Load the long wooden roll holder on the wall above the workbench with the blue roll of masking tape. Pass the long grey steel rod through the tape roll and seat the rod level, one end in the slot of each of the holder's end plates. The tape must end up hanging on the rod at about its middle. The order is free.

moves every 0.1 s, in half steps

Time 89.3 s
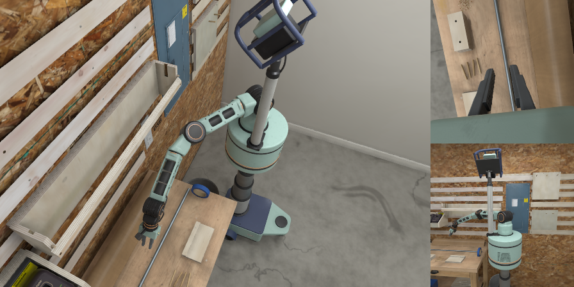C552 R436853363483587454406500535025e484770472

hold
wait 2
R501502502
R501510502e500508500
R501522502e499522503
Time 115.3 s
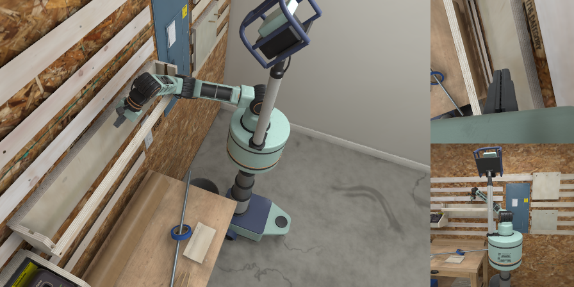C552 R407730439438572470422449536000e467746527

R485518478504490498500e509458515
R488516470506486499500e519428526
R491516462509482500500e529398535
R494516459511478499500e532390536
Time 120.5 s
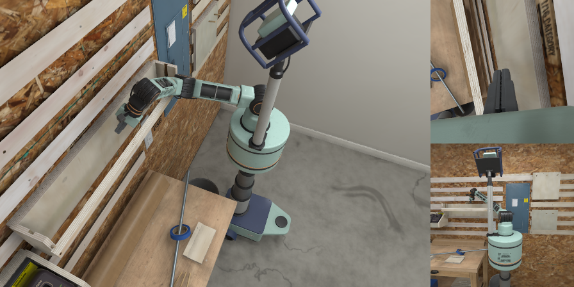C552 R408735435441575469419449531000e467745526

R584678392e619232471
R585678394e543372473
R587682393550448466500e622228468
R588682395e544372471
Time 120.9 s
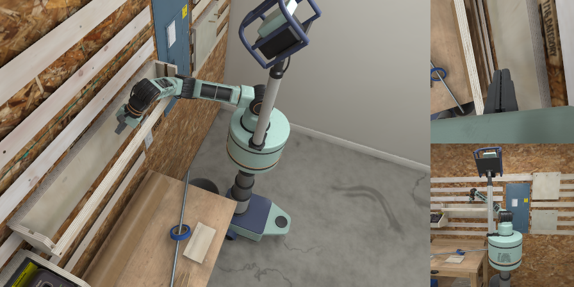C552 R409736434442575469419450530000e467745526

R588686395e621228466
R537632452536470472500e519432498
Re588274519
hold
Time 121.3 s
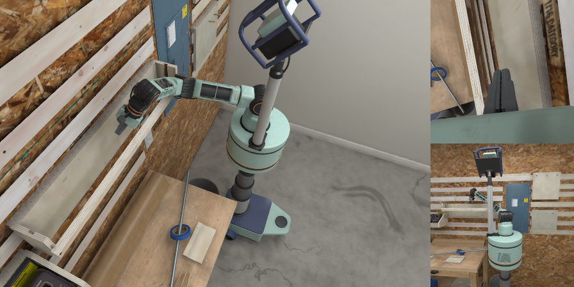C552 R409736434442575469419450530000e467745526

R478508504
R478508504499500498500e500500500
hold
hold
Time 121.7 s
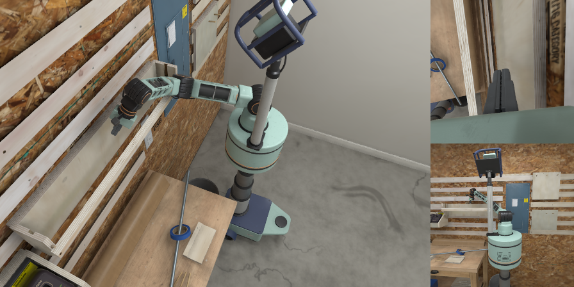C552 R405737434448581472415452521000e468742522

R499494503500500500500
R498496501
hold
hold
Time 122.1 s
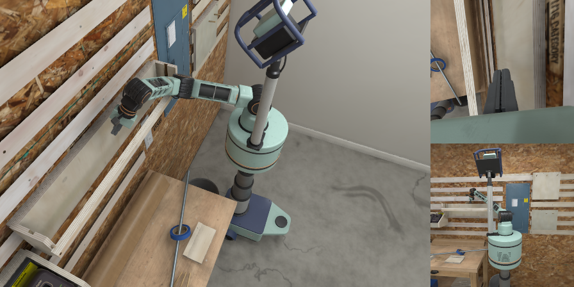C552 R405737434448581472415452521000e469741522

hold
R497494504e499496503
R498482501e500482500
R500462500e500464500
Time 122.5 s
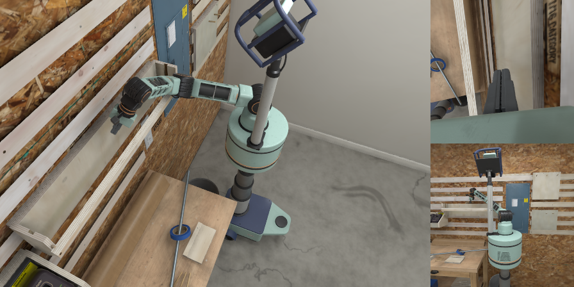C552 R405735434448581472415452521000e469740522

R500446500e502448499
R500434500e502438499
R502436499e502438499
R503446501e499446503
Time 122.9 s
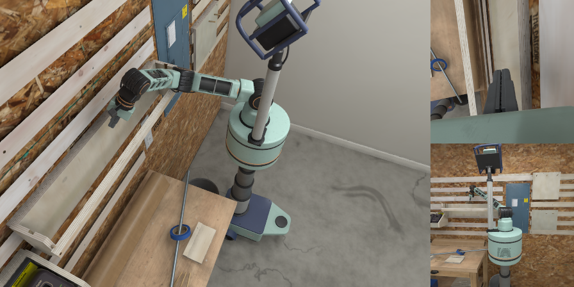C552 R405725434448581472415452521000e469731522

R503464501e497464504
hold
R500494500
hold
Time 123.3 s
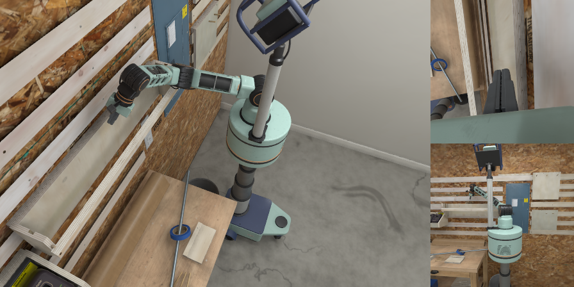C552 R405722435448581472415452522000e469726522

R502496499
R502498499
R502498499
R504498498
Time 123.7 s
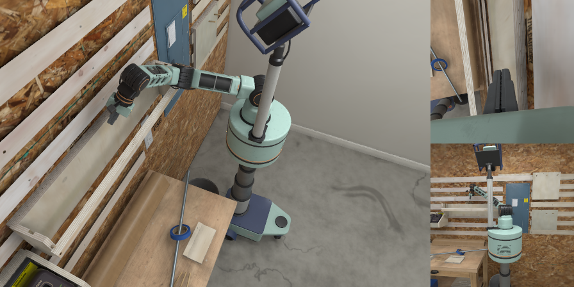C552 R405722435448581472415452521000e469726522

R505496496504494503500
R508494494509488505514
R512490488515478508506
R518488483518470511507
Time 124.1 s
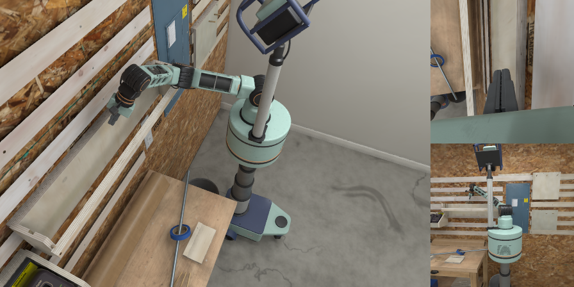C552 R406721433448581472415449512000e469725522

R521486479521466512500
R523486478524464513504e507486486
R523486478526464512500e508484485
R523486478526462512500e510476489
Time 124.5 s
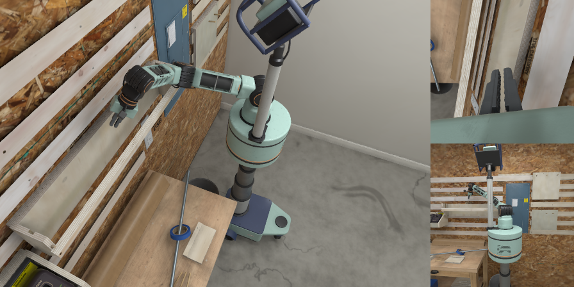C552 R410719430447580472419443486006e470723520

R523484478524462513503
R524486480523462511500
R522486481523464511500
R519488480523468511500
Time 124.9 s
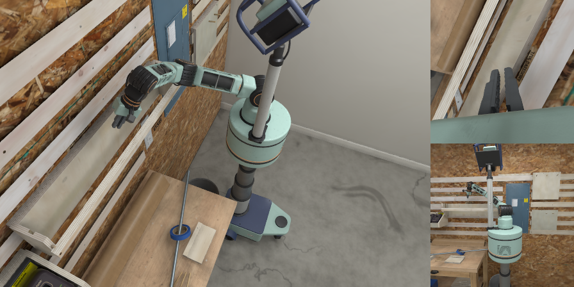C552 R414717426448581472429441461008e472718518

R516490482518474509500
R512490488512480508500
R509494496506488504505
hold
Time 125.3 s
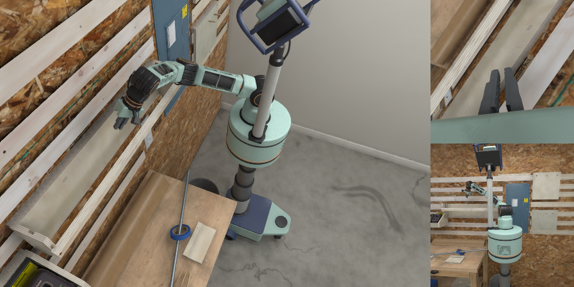C552 R416715424447580472437441450008e473716517

hold
hold
R500498500500500500497
hold
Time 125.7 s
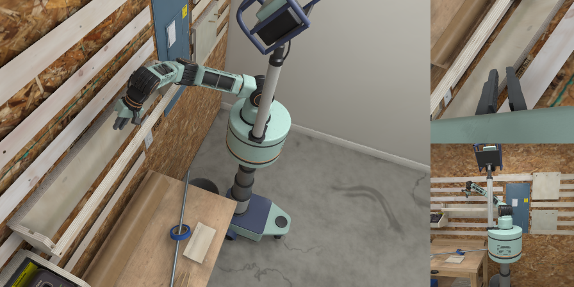C552 R416715424448580472437441449013e473716517

hold
R502500499500500500507
hold
hold
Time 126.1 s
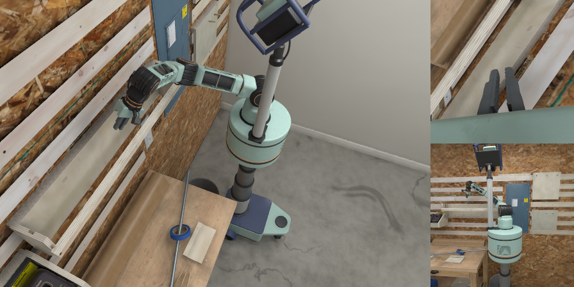C552 R416715424448580472437441449010e473716517

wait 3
Re502492504
Re510468513
Re520444524
Re528430527
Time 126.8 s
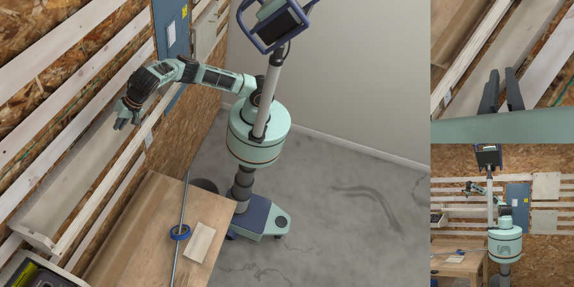C552 R415716424448580472437441449010e474712519

R503496501500500500500e533426524
R501498502e538426520
Re542426514
Re544430510
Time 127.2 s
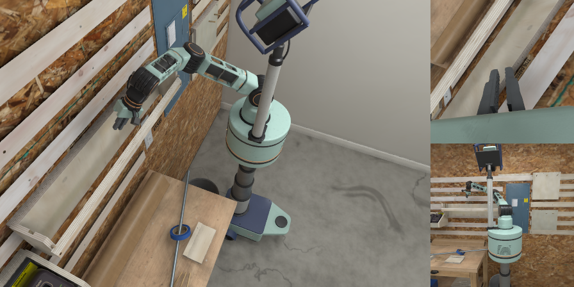C552 R415716424448581472437441449010e480699522

R504496500e548432504
Re548434500
Re550438494
Re550442490
